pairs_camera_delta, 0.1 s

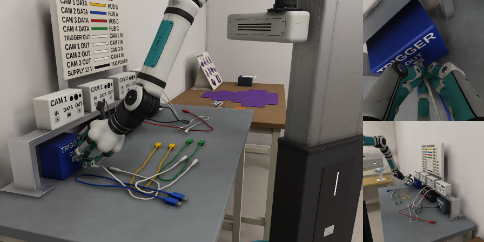R -275 102 875, -71 59 39, 65 76 3, 9, tips 0 -10 145, 10 -2 144, 7 12 146, -8 11 146, -10 -2 144. Base. Camera 401, 0 -96 -29

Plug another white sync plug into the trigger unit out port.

position x=-13 y=-2 z=+3 rotation rx=+0.0 ry=+0.0 rz=+0.4 grip=-9 thumb thumb_x=+0 thumb_y=+8 thumb_z=-5 index index_x=-12 index_y=+2 index_z=-7 middle middle_x=-10 middle_y=-15 middle_z=-11 ring ring_x=+10 ring_y=-14 ring_z=-10 little little_x=+13 little_y=+2 little_z=-8
